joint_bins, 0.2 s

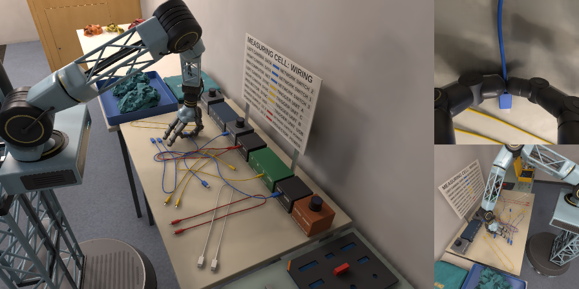R joints -6 62 39 103 -52 43 -121, 561 361 10, -12 -4 -99, -96 -26 13, 0, tips 0 -14 158, 30 107 170, 0 9 160, -30 107 170. Torso joints 606. Base. Camera 413 -843 909, 19 76 -62, 97 -23 1

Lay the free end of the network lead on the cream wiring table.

128 128 128 128 128 128 128 2 128 123 129 128 138 121 128 135 129 128 137 121 128 128 128 128
